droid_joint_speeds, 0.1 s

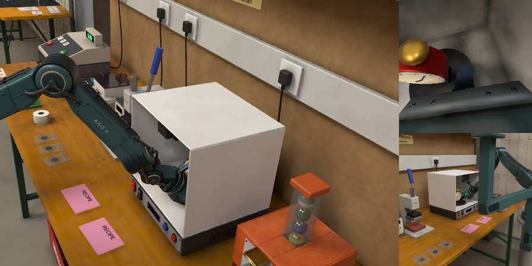R joints 26 56 91 -21 -15 -22, 645 -208 99, 79 0 -61, 0 -100 0, 0. Camera 91 -960 798, 49 73 -48, 85 -52 8

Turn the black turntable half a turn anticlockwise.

[0.00, 0.02, -0.04, 0.00, 0.02, 0.01, 1.00]
